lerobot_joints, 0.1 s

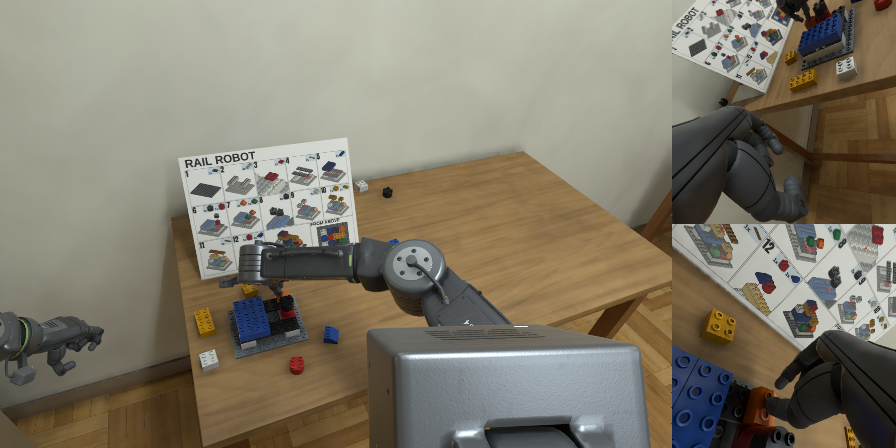R joints 93 -1 -114 57 66 -77 83, 647 -21 66, -7 -19 -98, 93 -36 0, 3, tips 13 28 104, 13 51 105, 5 36 62, -8 34 56, -18 33 50. L joints 94 64 -103 76 122 -54 -50, 573 364 99, 0 0 -100, -64 77 0, 16, tips 14 -20 91, 14 -59 92, 5 -37 63, -8 -34 55, -18 -33 50. Torso joints 639. Base. Camera 28 115 789, 70 -30 -64, -36 -93 4
{"right_j1.pos": 93.1, "right_j2.pos": -1.1, "right_j3.pos": -113.6, "right_j4.pos": 56.6, "right_j5.pos": 66.0, "right_j6.pos": -76.7, "right_j7.pos": 83.1, "right_grip.pos": 4, "right_thumb_x.pos": 12.6, "right_thumb_y.pos": 28.1, "right_thumb_z.pos": 103.8, "right_index_x.pos": 13.3, "right_index_y.pos": 51.0, "right_index_z.pos": 105.2, "right_middle_x.pos": 5.3, "right_middle_y.pos": 36.4, "right_middle_z.pos": 62.3, "right_ring_x.pos": -8.5, "right_ring_y.pos": 33.7, "right_ring_z.pos": 56.0, "right_little_x.pos": -17.7, "right_little_y.pos": 33.1, "right_little_z.pos": 49.8, "left_j1.pos": 93.9, "left_j2.pos": 64.1, "left_j3.pos": -103.5, "left_j4.pos": 76.0, "left_j5.pos": 122.0, "left_j6.pos": -53.6, "left_j7.pos": -50.1, "left_grip.pos": 19, "left_thumb_x.pos": 14.4, "left_thumb_y.pos": -19.6, "left_thumb_z.pos": 90.6, "left_index_x.pos": 13.9, "left_index_y.pos": -59.2, "left_index_z.pos": 91.6, "left_middle_x.pos": 5.3, "left_middle_y.pos": -36.6, "left_middle_z.pos": 62.5, "left_ring_x.pos": -8.4, "left_ring_y.pos": -33.9, "left_ring_z.pos": 55.5, "left_little_x.pos": -18.1, "left_little_y.pos": -32.9, "left_little_z.pos": 50.3, "t1.pos": 639.3, "forward.pos": 0.0, "left.pos": 0.0, "turn_left.pos": 0.0}

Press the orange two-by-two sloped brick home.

{"right_j1.pos": 91.6, "right_j2.pos": -1.5, "right_j3.pos": -114.0, "right_j4.pos": 55.1, "right_j5.pos": 65.3, "right_j6.pos": -75.6, "right_j7.pos": 82.9, "right_grip.pos": 5, "right_thumb_x.pos": 11.8, "right_thumb_y.pos": 27.1, "right_thumb_z.pos": 104.3, "right_index_x.pos": 13.3, "right_index_y.pos": 51.3, "right_index_z.pos": 105.2, "right_middle_x.pos": 5.3, "right_middle_y.pos": 36.4, "right_middle_z.pos": 62.3, "right_ring_x.pos": -8.5, "right_ring_y.pos": 33.7, "right_ring_z.pos": 56.2, "right_little_x.pos": -17.4, "right_little_y.pos": 33.1, "right_little_z.pos": 49.8, "left_j1.pos": 93.8, "left_j2.pos": 63.8, "left_j3.pos": -103.5, "left_j4.pos": 75.7, "left_j5.pos": 122.1, "left_j6.pos": -53.6, "left_j7.pos": -50.2, "left_grip.pos": 19, "left_thumb_x.pos": 14.4, "left_thumb_y.pos": -19.3, "left_thumb_z.pos": 91.2, "left_index_x.pos": 14.0, "left_index_y.pos": -58.5, "left_index_z.pos": 91.5, "left_middle_x.pos": 5.3, "left_middle_y.pos": -36.5, "left_middle_z.pos": 62.8, "left_ring_x.pos": -8.4, "left_ring_y.pos": -33.9, "left_ring_z.pos": 55.9, "left_little_x.pos": -17.9, "left_little_y.pos": -32.9, "left_little_z.pos": 50.6, "t1.pos": 639.2, "forward.pos": 0.0, "left.pos": 0.0, "turn_left.pos": 0.0}
